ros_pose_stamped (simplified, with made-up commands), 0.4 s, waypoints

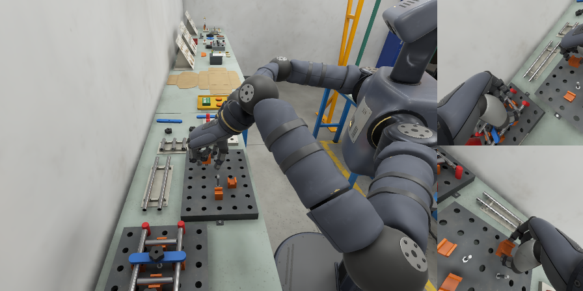R 584 136 990, 0 0 -100, 94 35 0, 14, tips 15 27 124, 15 67 125, 7 45 63, -10 42 56, -22 41 51. L 502 345 1136, 0 0 -100, -100 0 0, 17, tips 15 -25 125, 15 -69 125, 7 -43 75, -10 -40 66, -22 -39 60. Base. Camera 345 775 1504, 24 -79 -57, -95 -30 1
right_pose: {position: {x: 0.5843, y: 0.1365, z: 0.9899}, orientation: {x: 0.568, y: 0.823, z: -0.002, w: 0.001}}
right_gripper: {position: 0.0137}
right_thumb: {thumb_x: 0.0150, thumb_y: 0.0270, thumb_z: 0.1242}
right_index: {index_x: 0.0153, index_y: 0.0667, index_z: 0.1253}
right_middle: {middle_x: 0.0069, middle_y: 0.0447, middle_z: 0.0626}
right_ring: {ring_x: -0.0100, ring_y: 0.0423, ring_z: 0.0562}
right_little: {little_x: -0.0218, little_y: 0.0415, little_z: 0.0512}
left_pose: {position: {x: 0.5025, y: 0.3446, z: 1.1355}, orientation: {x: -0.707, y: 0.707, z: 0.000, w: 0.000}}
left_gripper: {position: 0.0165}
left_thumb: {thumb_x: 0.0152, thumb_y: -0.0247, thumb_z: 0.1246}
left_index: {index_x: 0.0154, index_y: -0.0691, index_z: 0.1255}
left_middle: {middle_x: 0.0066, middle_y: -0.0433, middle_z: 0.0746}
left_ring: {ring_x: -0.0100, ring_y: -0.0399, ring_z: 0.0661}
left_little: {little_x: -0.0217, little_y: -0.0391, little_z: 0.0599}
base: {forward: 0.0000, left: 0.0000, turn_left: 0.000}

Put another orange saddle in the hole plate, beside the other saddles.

right_pose: {position: {x: 0.5752, y: 0.1901, z: 0.9503}, orientation: {x: 0.578, y: 0.816, z: 0.001, w: 0.001}}
right_gripper: {position: 0.0000}
right_thumb: {thumb_x: 0.0161, thumb_y: 0.0411, thumb_z: 0.1205}
right_index: {index_x: 0.0171, index_y: 0.0532, index_z: 0.1216}
right_middle: {middle_x: 0.0069, middle_y: 0.0442, middle_z: 0.0633}
right_ring: {ring_x: -0.0095, ring_y: 0.0411, ring_z: 0.0573}
right_little: {little_x: -0.0210, little_y: 0.0402, little_z: 0.0525}
left_pose: {position: {x: 0.5025, y: 0.3448, z: 1.1353}, orientation: {x: -0.707, y: 0.707, z: 0.000, w: 0.000}}
left_gripper: {position: 0.0163}
left_thumb: {thumb_x: 0.0152, thumb_y: -0.0243, thumb_z: 0.1249}
left_index: {index_x: 0.0154, index_y: -0.0695, index_z: 0.1258}
left_middle: {middle_x: 0.0062, middle_y: -0.0438, middle_z: 0.0738}
left_ring: {ring_x: -0.0102, ring_y: -0.0397, ring_z: 0.0667}
left_little: {little_x: -0.0213, little_y: -0.0391, little_z: 0.0602}
